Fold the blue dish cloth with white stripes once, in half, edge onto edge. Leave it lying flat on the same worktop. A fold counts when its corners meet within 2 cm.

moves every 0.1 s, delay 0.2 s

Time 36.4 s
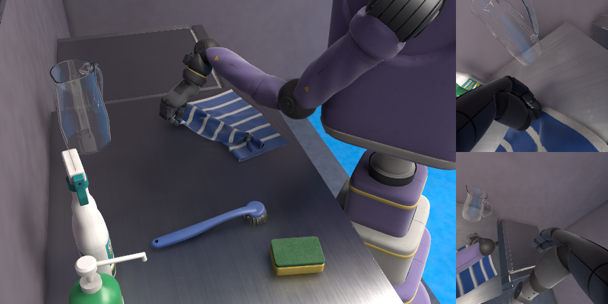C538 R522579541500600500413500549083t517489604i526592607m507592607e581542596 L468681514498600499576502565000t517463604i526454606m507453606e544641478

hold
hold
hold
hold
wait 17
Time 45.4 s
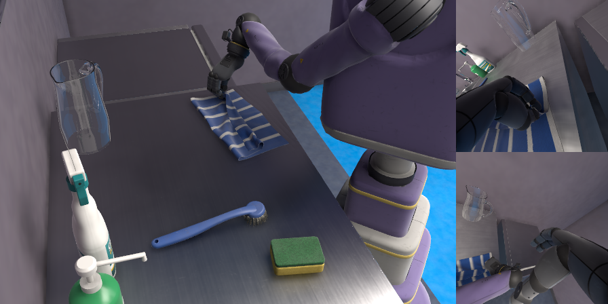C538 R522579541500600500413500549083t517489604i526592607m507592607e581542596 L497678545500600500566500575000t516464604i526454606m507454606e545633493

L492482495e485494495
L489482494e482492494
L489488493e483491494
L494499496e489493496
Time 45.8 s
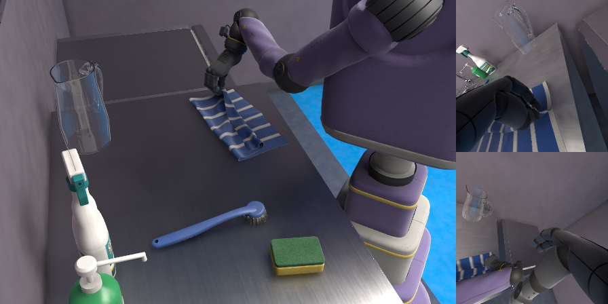C538 R522579541500600500413500549083t517489604i526592607m507592607e581542596 L494673543500600500566500575000t516464604i526454606m507454606e540632491

L500509499e494496499
L505514501e497497501
L506512502e498497502
L504507501e499498502
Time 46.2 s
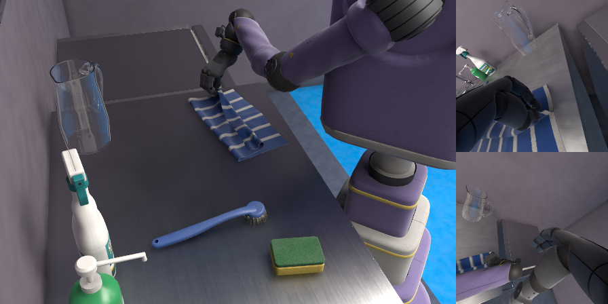C538 R522579541500600500413500549083t517489604i526592607m507592607e581542596 L493676543500600500566500575000t516464604i526454606m507454606e537630489

hold
hold
hold
L502498499502500499500t504476487i500517489m500508495
L501497499503500497500t502497498i500498498m500492500e495498496
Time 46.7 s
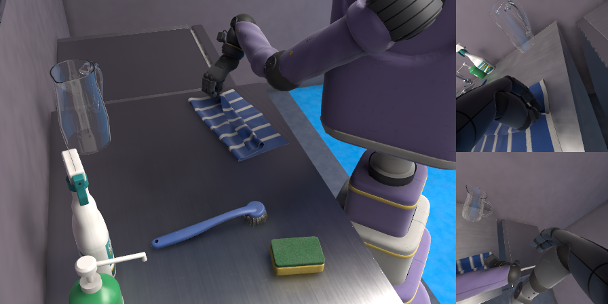C538 R522579541500600500413500549083t517489604i526592607m507592607e581542596 L494678543500600500566500575000t516464604i526454606m507454606e536630490

L501497500504500496500t500524502i500481501m500478501
L502497501505500496500t500536502i500469501m500473501e493498495
L504496500506502494500t500536501i500471500m500477501
L504493501507503494500t500519499i500483499m500483499
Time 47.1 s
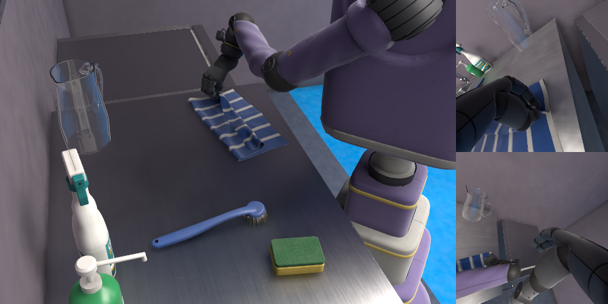C538 R522579541500600500413500549083t517489604i526592607m507592607e581542596 L494678543504600505566493575014t517472605i526443607m507443607e534630487

L503494500505502496500i500493499m500493499
Lt500501500
hold
hold
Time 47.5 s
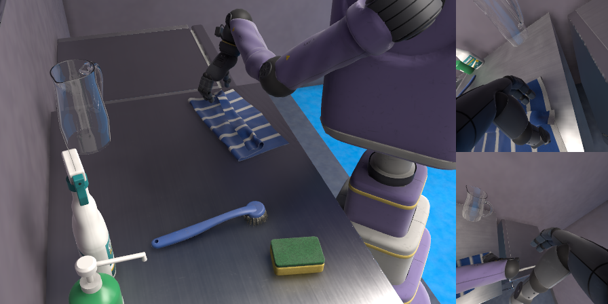C538 R522579541500600500413500549083t517489604i526592607m507592607e581542596 L495676544512599513568483572062t517499605i526421607m507421607e533631484

L501499500
L502499500
L505502501
L508504501
L510503502
L510500504
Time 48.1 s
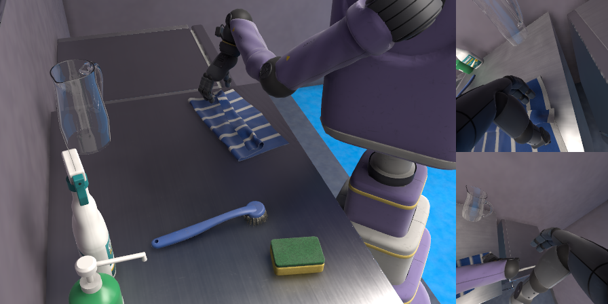C538 R522579541500600500413500549083t517489604i526592607m507592607e581542596 L497677544512599512568483572062t517499606i526421606m507421606e534631484

L510499504
L509498504
L509495504
L509492504
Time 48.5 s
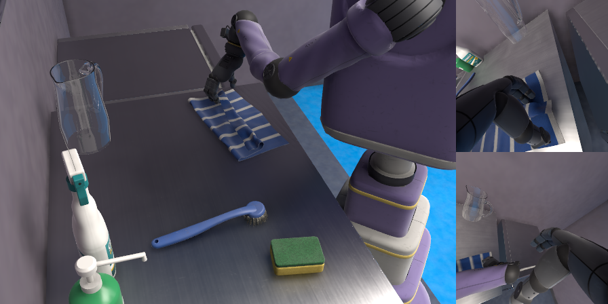C538 R522579541500600500413500549083t517489604i526592607m507592607e581542596 L501678546511599513568483572062t517499606i526421606m507421606e536632486

L510490505e497495503
L511490506e494492504
L511492507e494491505
L512495508e496492506
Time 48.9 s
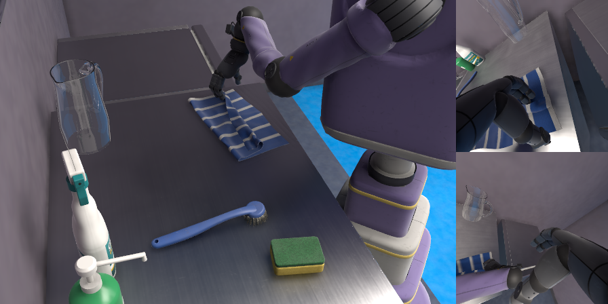C538 R522579541500600500413500549083t517489604i526592607m507592607e581542596 L504675548511599513568483572062t517499606i526421606m507421606e535631487

L513499509e498493508
L513503510e500493509
L512506509e500493509
L509507508e500493508
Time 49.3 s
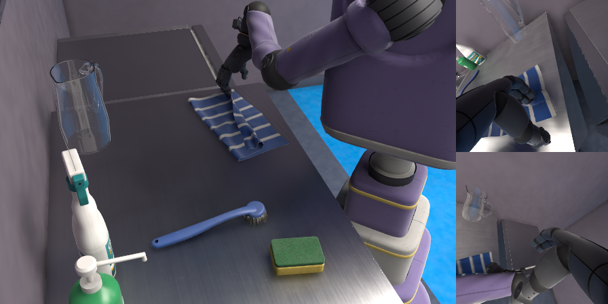C538 R522579541500600500413500549083t517489604i526592607m507592607e581542596 L510674553511599512568483572062t517499606i526421606m507421606e534628490

L508508506e501496507
L506507504e501497505
L503505501e499497502
Le498496501
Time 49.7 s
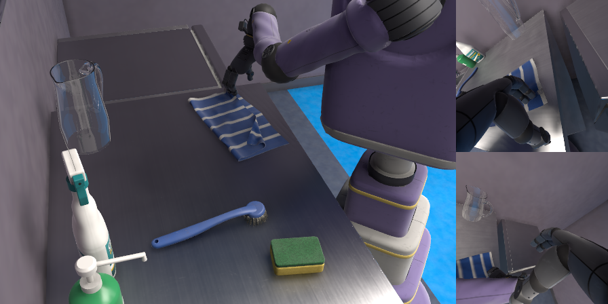C538 R522579541500600500413500549083t517489604i526592607m507592607e581542596 L513678556511599512568483572062t517499606i526421606m507421606e534626493

hold
hold
hold
L500495499
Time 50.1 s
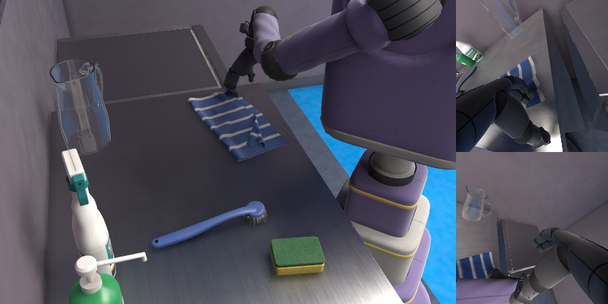C538 R522579541500600500413500549083t517489604i526592607m507592607e581542596 L513679556511599512568483572062t517499606i526421606m507421606e534625493

L498491499e493494500
L491492499e489489500
L486495498e489487500
L488500497e492490500
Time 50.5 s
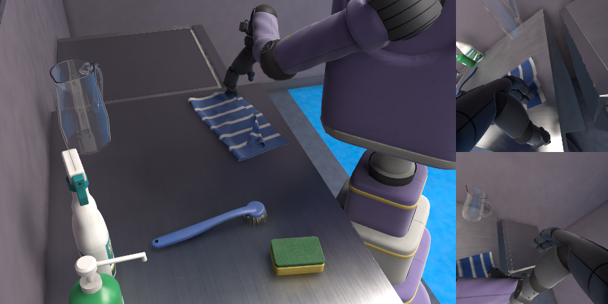C538 R522579541500600500413500549083t517489604i526592607m507592607e581542596 L512677556511599512568483572062t517499606i526421606m507421606e531623493

L493505498e496494501
L497505499e499497502
L501503500e500497502
L506501502e500496504
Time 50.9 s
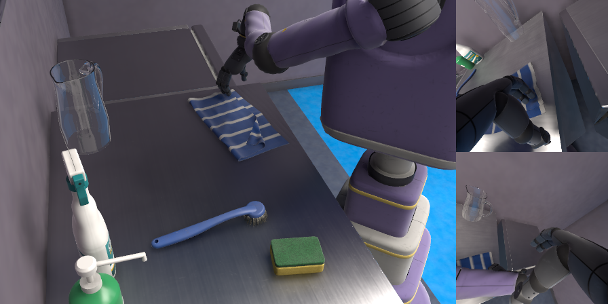C538 R522579541500600500413500549083t517489604i526592607m507592607e581542596 L507678555512599512568483572062t517499606i526421606m507421606e529620493

L509500504e501496505
L510500504e502497506
L510500504e502497505
L507500502e502498504
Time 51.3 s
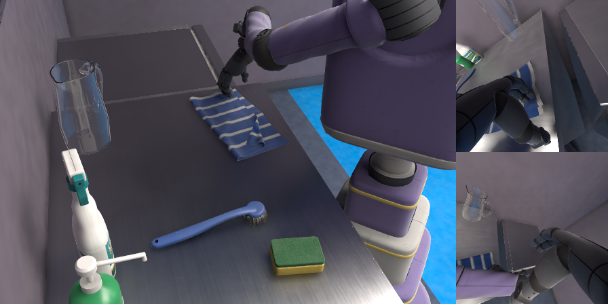C538 R522579541500600500413500549083t517489604i526592607m507592607e581542596 L509679557511599512568483572062t517499606i526421606m507421606e529618494

hold
hold
hold
hold
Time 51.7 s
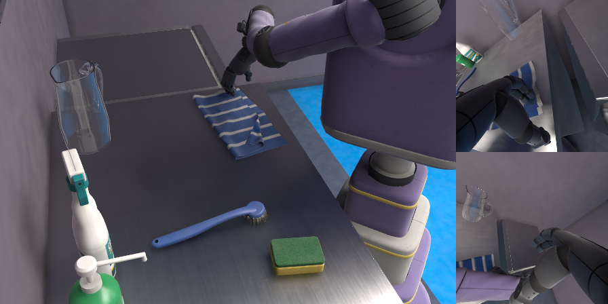C538 R522579541500600500413500549083t517489604i526592607m507592607e581542596 L511679557511599512568483572062t517499606i526421606m507421606e529618495

L500487497i500500501m500500501e491492496
L499476491e483487490
L498474477500502499500
L500478464500505499500e474494463
L503484457500506500500i500500499m500500499e473492457
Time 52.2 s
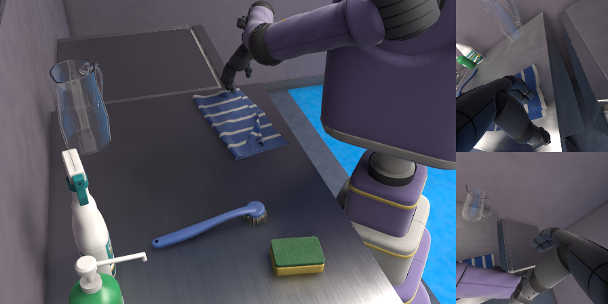C538 R522579541500600500413500549083t517489604i526592607m507592607e581542596 L511672555511599513568483571063t517499606i526421607m507421607e523615489

L505488455500507500500e477492457
L507492454500507500500e480488457
L507495454500507500500e484488458
L508498454499507499500
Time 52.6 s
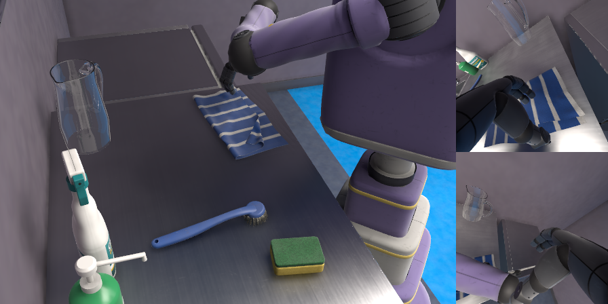C538 R522579541500600500413500549083t517489604i526592607m507592607e581542596 L512666536513598512575483564063t517499606i526421606m507421606e512611470

L508499454499507499500
L508501454500507500500
L508502456500506500500
L507502465499505500500
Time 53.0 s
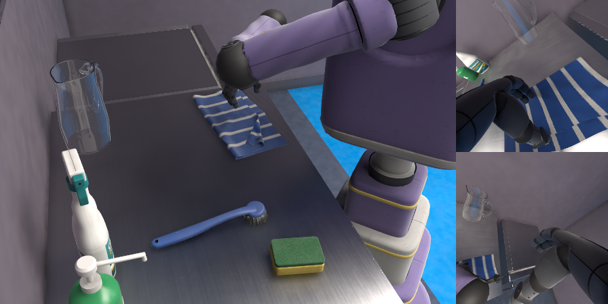C538 R522579541500600500413500549083t517489604i526592607m507592607e581542596 L515666515514598510581482556063t517499606i526421606m507421606e509609450

L506502475499504500500e501494477
L503501487
hold
hold
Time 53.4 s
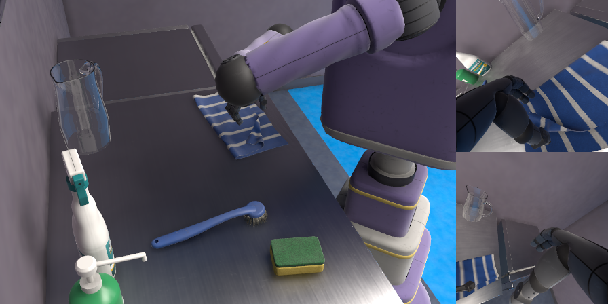C538 R522579541500600500413500549083t517489604i526592607m507592607e581542596 L517667501515599509585483550063t517499606i526421606m507421606e510607439

hold
L502500512
L502503525500501500500
L506509533500502500500
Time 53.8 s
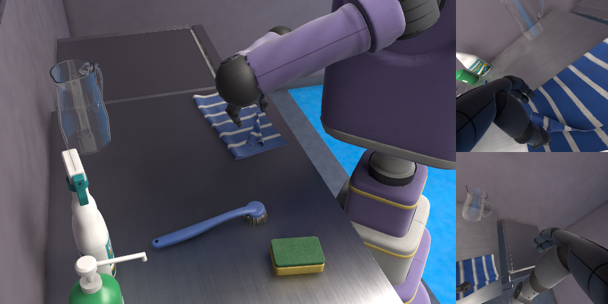C538 R522579541500600500413500549083t517489604i526592607m507592607e581542596 L517667502515599509585483550063t517499606i526421606m507421606e510607441

L510515534500503500500
L513519526500504500500e504511527
L514518514501504501500
L514511505501503501500
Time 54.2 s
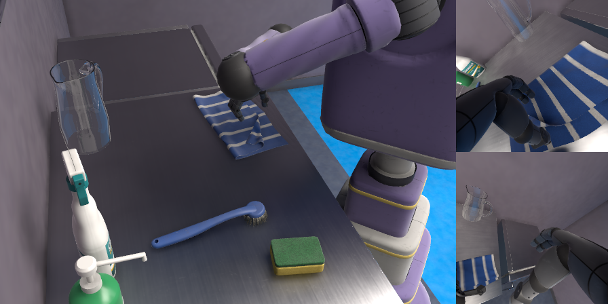C538 R522579541500600500413500549083t517489604i526592607m507592607e581542596 L520673515516598508587482547063t517499606i526421606m507421606e511613454

L514504499500501500500
L513500496
L513498495
L513496494
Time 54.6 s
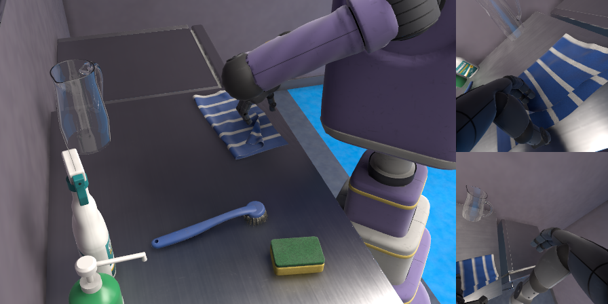C538 R522579541500600500413500549083t517489604i526592607m507592607e581542596 L525678517515599508588483544063t517499606i526421606m507421606e513616456

L511495494
L509494493
L509494493
hold
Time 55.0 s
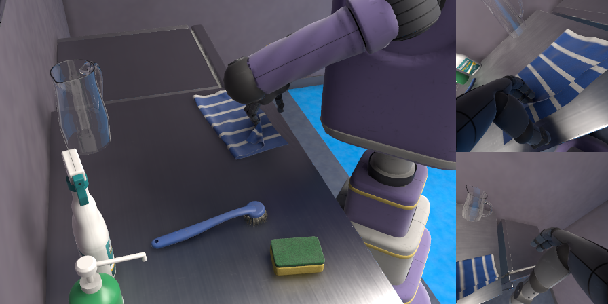C538 R522579541500600500413500549083t517489604i526592607m507592607e581542596 L531676514515599508588483544063t517499606i526421606m507421606e513617455

L502498499
hold
hold
hold
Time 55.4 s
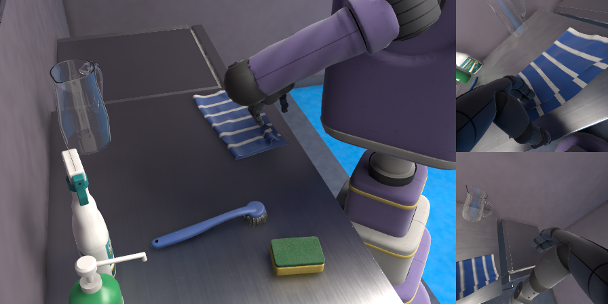C538 R522579541500600500413500549083t517489604i526592607m507592607e581542596 L532675513515599508588483544063t517499606i526421606m507421606e513617454

L504495492
L507492483e497495487
L511493475e498496482
L514496471e500499479
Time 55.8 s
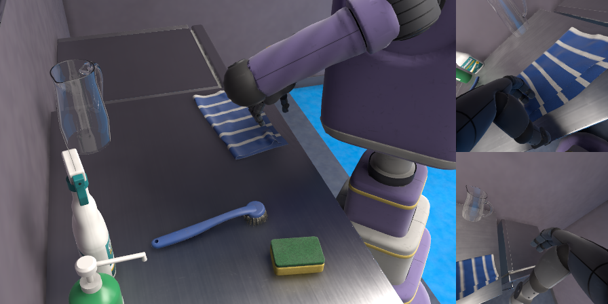C538 R522579541500600500413500549083t517489604i526592607m507592607e581542596 L533673508515599508588483544063t517499606i526421606m507421606e513616452

L514501476
L511504485
L507506493
L505507498
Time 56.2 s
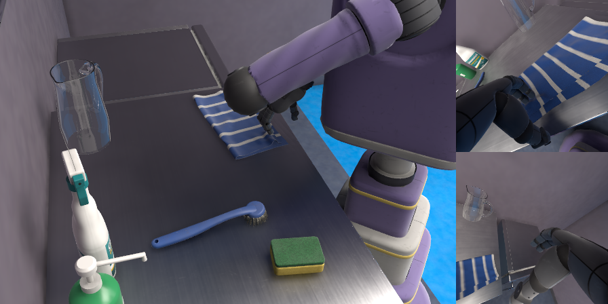C538 R522579541500600500413500549083t517489604i526592607m507592607e581542596 L538674500515599508588483544063t517499606i526421606m507421606e514617445

L504506500
L504504501
hold
hold
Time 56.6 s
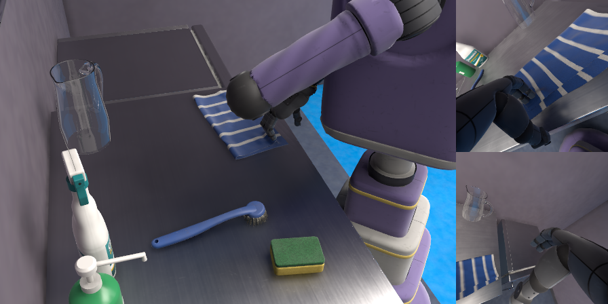C538 R522579541500600500413500549083t517489604i526592607m507592607e581542596 L539677499515598508588483544063t517499606i526421606m507421606e515619445

hold
L503495499
L504493498
L506494498
L507496498
